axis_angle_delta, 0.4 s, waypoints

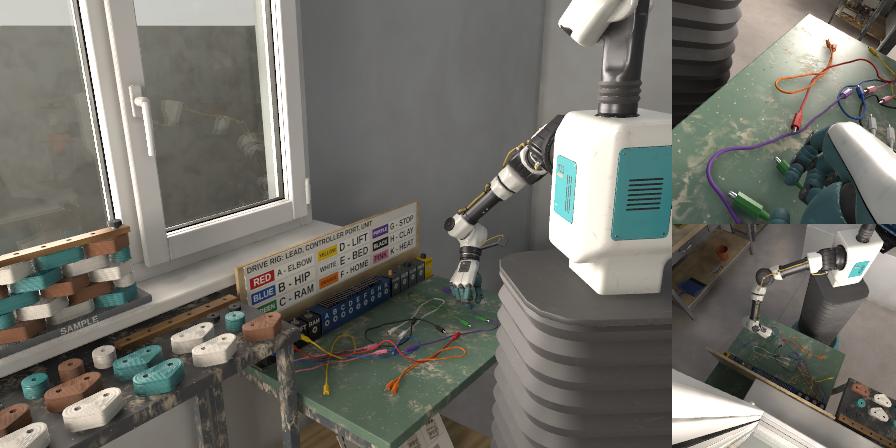R 87 -529 41, -20 16 -97, 62 78 0, 11, tips 17 29 106, 17 66 108, 7 43 74, -10 40 66, -21 39 60. Base. Camera 469 944 783, 1 -95 -30, -100 0 -4

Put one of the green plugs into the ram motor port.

position: -0.3 0.2 -1.4; rotation: 0.09 0.11 -0.99 6.7; thumb: 0.0 0.0 0.1; index: 0.0 0.0 0.0; middle: 0.0 0.0 -0.1; little: 0.1 0.0 0.0
